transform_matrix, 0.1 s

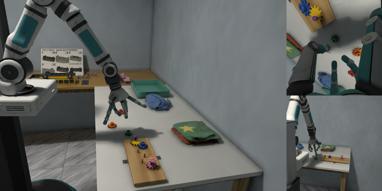R 549 25 119, 28 1 -96, -30 95 -7, 44, tips 0 -30 146, 112 -37 130, 18 25 147, -18 24 146, -112 -36 130. Camera 536 -949 589, 11 93 -35, 99 -10 4
matrix: -0.915 -0.295 0.276 0.549 -0.304 0.953 0.011 0.025 -0.266 -0.074 -0.961 0.119; gripper: 0.044; thumb: 0.000 -0.030 0.146; index: 0.112 -0.037 0.130; middle: 0.018 0.025 0.147; ring: -0.018 0.024 0.146; little: -0.112 -0.036 0.130

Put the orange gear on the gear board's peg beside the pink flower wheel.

matrix: -0.958 -0.243 0.153 0.520 -0.244 0.970 0.012 0.063 -0.151 -0.026 -0.988 0.108; thumb: 0.000 -0.031 0.146; index: 0.114 -0.037 0.128; middle: 0.019 0.025 0.147; little: -0.113 -0.037 0.129
